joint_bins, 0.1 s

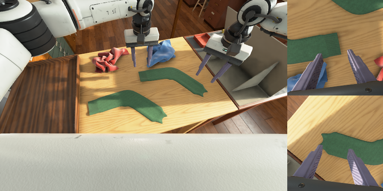R joints 91 55 -92 101 -90 89 -97, 467 -286 119, 0 0 -100, 61 79 0, 60. L joints 91 4 -96 60 -89 85 -116, 561 10 108, 5 1 -100, -14 99 0, 60. Torso joints 357. Base. Head 0 60. Camera 137 0 509, 50 0 -87, 0 -100 0

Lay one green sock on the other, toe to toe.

128 127 121 125 127 122 132 115 125 121 127 119 127 126 128 114 125 128 128 128 128 128
